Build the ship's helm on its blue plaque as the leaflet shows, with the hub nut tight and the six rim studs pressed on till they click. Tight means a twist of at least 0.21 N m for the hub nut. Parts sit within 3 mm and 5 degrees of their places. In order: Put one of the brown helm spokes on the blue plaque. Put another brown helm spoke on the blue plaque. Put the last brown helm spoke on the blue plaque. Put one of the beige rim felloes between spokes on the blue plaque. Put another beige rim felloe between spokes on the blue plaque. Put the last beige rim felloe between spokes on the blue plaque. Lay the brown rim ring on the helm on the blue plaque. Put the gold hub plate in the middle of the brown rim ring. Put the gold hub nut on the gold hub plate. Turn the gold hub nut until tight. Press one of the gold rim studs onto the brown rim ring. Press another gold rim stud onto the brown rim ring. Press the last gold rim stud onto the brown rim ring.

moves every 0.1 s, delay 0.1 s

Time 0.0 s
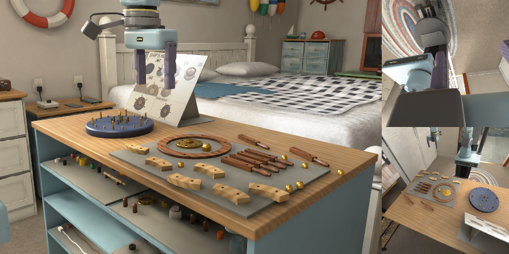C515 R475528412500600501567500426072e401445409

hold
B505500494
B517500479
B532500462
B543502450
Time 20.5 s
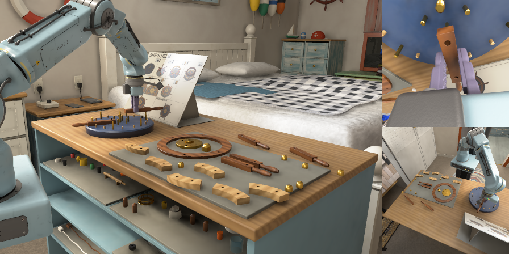C515 R449574564499600501456499590017e433493490

R500507500
R500508500
R500510500
R500510500
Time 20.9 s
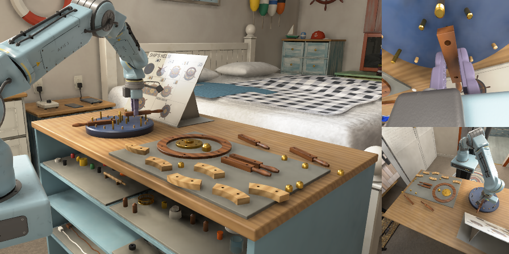C515 R449577564499600501456499590017e433494491

R500510500
R500510500
R500508500
R500505500
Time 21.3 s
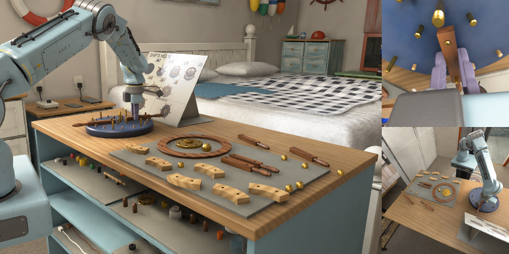C515 R449582564499600501456499590017e434496492

R500502500
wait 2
R500501500500500500515
R500501500500500500509
hold
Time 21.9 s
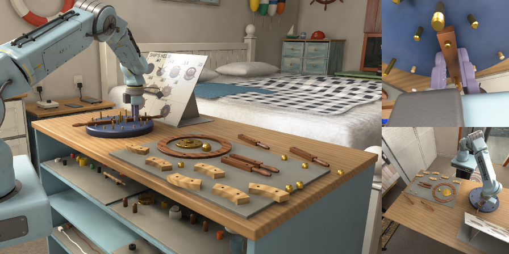C515 R449582564499600501456499590017e434497492

hold
R500499500
R501499499
R501495498
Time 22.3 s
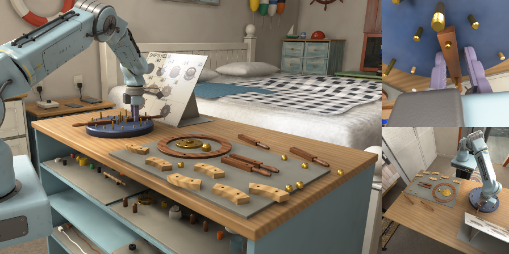C515 R449583564499600501456499590026e434497492

R500489499
R501484498
R504483496500501500500
R510484489500504500500
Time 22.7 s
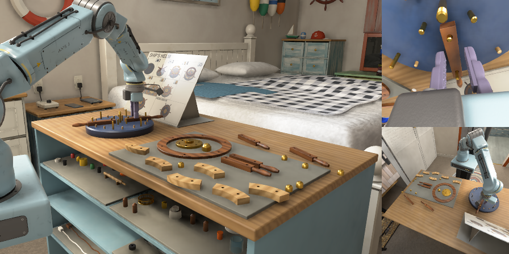C515 R449579563499600501456499590026e434494491

R517487481500507500500
R526489471500511500500
R533492463499514501500
R537494458499516501500
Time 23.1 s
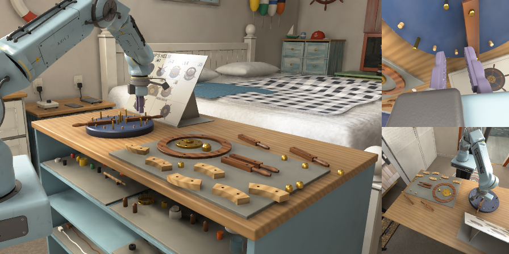C515 R456572555500600501465499594026e437487484

R539497456500517500500
R540499455500517499500
R539500455500517500500e512488476
R540500454499517500500
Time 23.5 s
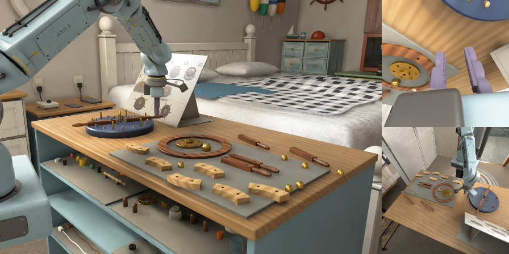C515 R473571536500600501490499599026e444479471

R540499455499517500500
R540500455500517500500
R540500455500517500500
R541500453499517500500
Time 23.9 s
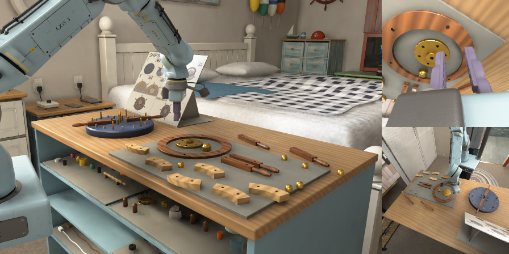C515 R490571516499600501516499599026e450476461

R540500454500517500500
R540500455500517500500
R540501454499517500500
R540503455499517500500
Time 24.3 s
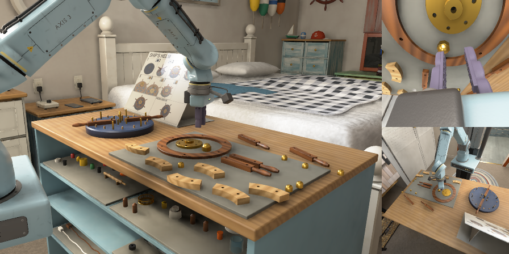C515 R507571495499600501541500591026e457475450

R539505455500516499500
R537507458500515499500
R532509463500514500500
R526510470500512500500
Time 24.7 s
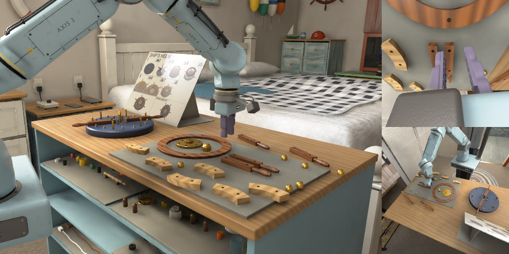C515 R524573475500600500562500578026e464479441

R520512476500509500500e511511495
R514512484499506500500e508510499
R508511492
R504507496500501499500
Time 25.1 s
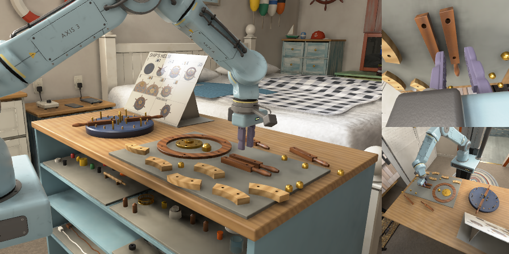C515 R533578464499600500573500568026e470485438

hold
hold
hold
R499505500
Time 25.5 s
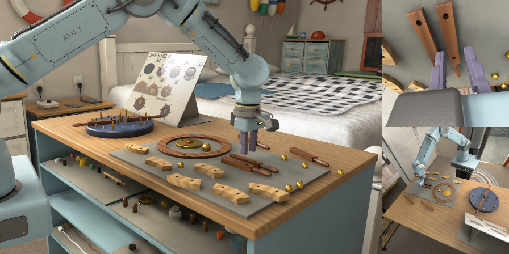C515 R534580463500600500574500567026e471486438

R499511500
R499514500
R500514500
R500511500
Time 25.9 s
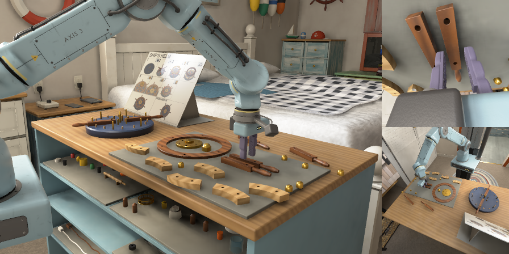C515 R534583463500600500574500568026e472487438

R500507500
R500503500
R500501500
hold
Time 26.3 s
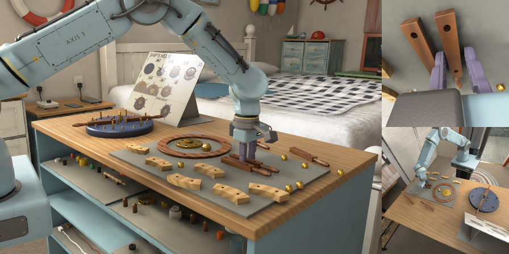C515 R534587463500600500574500568026e473489438

hold
R500500500500500501474
hold
hold
hold
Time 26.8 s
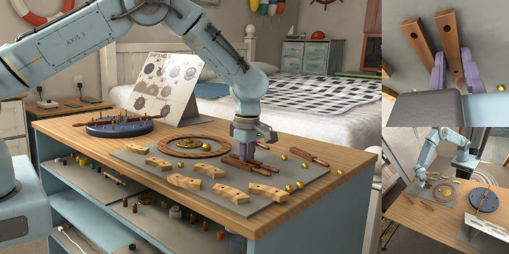C515 R534587463499600500574501568018e473490438

hold
hold
R500495500
R500488500
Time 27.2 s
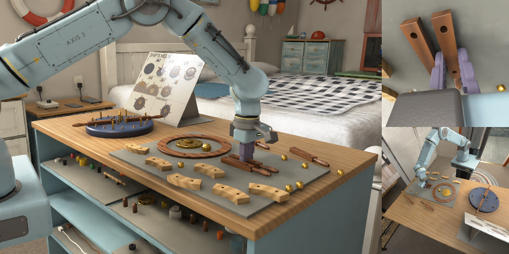C515 R534587463499600500574501568017e473490438

R498481502500501499500
R495477505500503500500
R488476512500509500500
R479477520500516500500
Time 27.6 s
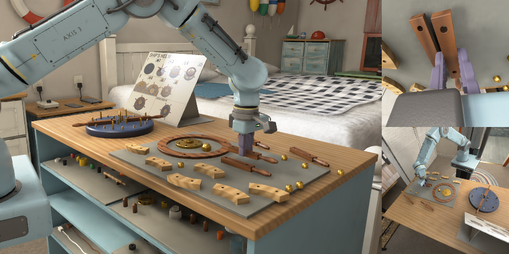C515 R533580464500600500575500566017e470485438

R469478528499521500500
R462480535499527500500
R458483539500530500500
R458487539500531500500
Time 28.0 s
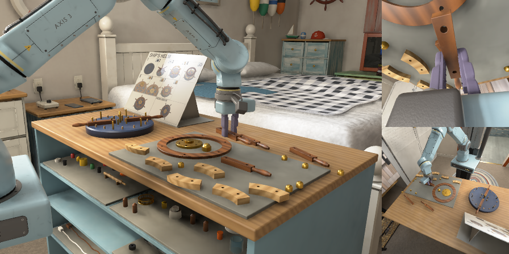C515 R521570476500600500592500539017e459476446

R457489541500532500500
R456491541499531500500e464490530
R456493541499531500500
R457495541500532500500
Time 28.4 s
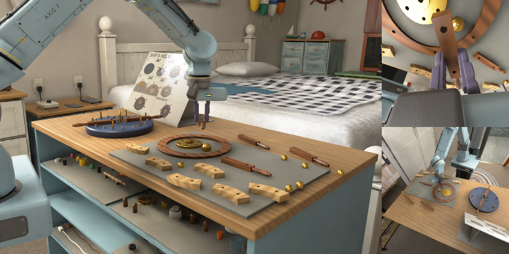C515 R502565494500600500600500493017e445470458

R457496540500532500500
R457497540500531500500
R457498540500531500500
R456499541500532500500
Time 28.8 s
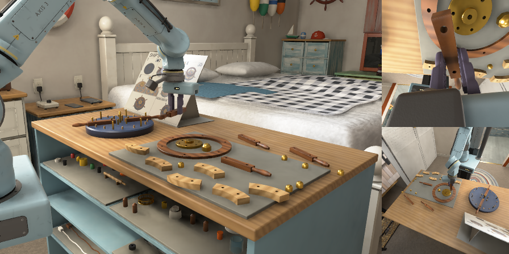C515 R483563512500600500585500448017e430468470

R457500540499531499500
R457500540500532499500
R457500540500531500500e464511524
R457500540500531500500
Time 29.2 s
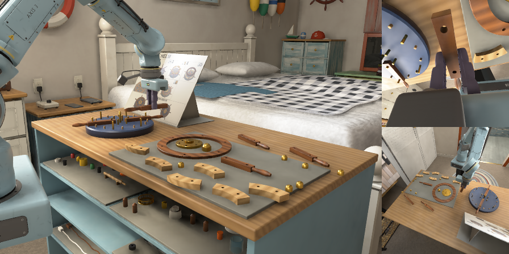C515 R464563530500600500551500414017e415471480

R457501541500531500500
R457501540501532500500
R457503540501532500500
R456506540500531500500
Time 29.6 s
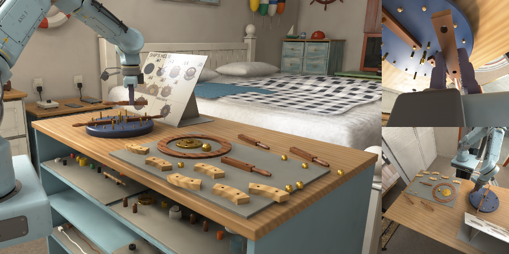C515 R446563547500600500506500400017e400477490

R460508537500529500500
R464510534501527499500
R471512527501522499500
R477513522500517500500
